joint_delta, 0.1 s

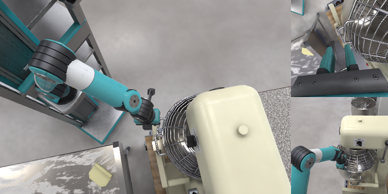R joints -14 19 118 0 32 70, 641 -2 1244, 19 4 -98, 81 55 18, 26. Torso joints 910. Camera 693 -123 2137, -14 21 -97, 83 55 0

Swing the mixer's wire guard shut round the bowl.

R516547502472425563500
